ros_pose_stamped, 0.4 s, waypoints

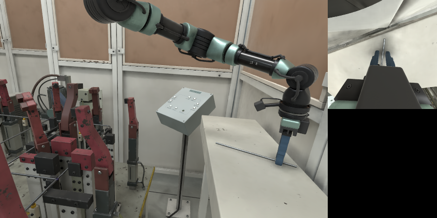R 443 -304 884, 8 3 -100, -93 -34 -9, 20. Camera -143 -479 1173, 60 75 -30, 79 -61 5
pose: {position: {x: 0.4426, y: -0.3042, z: 0.8838}, orientation: {x: -0.820, y: 0.571, z: -0.025, w: 0.036}}
gripper: {position: 0.0195}

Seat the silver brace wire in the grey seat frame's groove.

pose: {position: {x: 0.4426, y: -0.3042, z: 0.8828}, orientation: {x: -0.820, y: 0.571, z: -0.026, w: 0.036}}
gripper: {position: 0.0000}
